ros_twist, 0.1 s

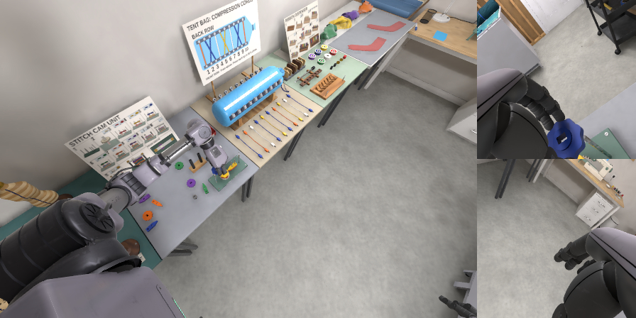R 455 -425 329, 0 0 -100, 100 0 0, 96, tips 15 -12 123, 26 105 124, 5 106 125, -16 106 122, -40 102 103. L 381 364 157, -1 0 -100, 3 100 0, 42, tips 15 -15 124, 23 -74 126, 5 -72 125, -12 -43 56, -28 -40 50. Base. Head 45 62. Camera 205 45 916, 33 33 -88, 71 -71 0

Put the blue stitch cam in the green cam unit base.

right_twist: {linear: {x: 0.000, y: 0.000, z: 0.000}, angular: {x: 0.00, y: 0.00, z: 0.00}}
right_gripper: {position: 0.096}
right_thumb: {thumb_x: 0.000, thumb_y: 0.000, thumb_z: 0.000}
right_index: {index_x: 0.000, index_y: 0.000, index_z: 0.000}
right_middle: {middle_x: 0.000, middle_y: 0.000, middle_z: 0.000}
right_ring: {ring_x: 0.000, ring_y: 0.000, ring_z: 0.000}
right_little: {little_x: 0.000, little_y: 0.000, little_z: 0.000}
left_twist: {linear: {x: 0.094, y: -0.001, z: -0.025}, angular: {x: 0.00, y: 0.00, z: 0.00}}
left_gripper: {position: 0.028}
left_thumb: {thumb_x: 0.000, thumb_y: 0.000, thumb_z: 0.000}
left_index: {index_x: 0.000, index_y: 0.000, index_z: 0.000}
left_middle: {middle_x: 0.000, middle_y: 0.000, middle_z: 0.000}
left_ring: {ring_x: 0.000, ring_y: 0.000, ring_z: 0.000}
left_little: {little_x: 0.000, little_y: 0.000, little_z: 0.000}
cmd_vel: {linear: {x: 0.000, y: 0.000}, angular: {z: 0.00}}
head: {pan: 0.00, tilt: 0.00}
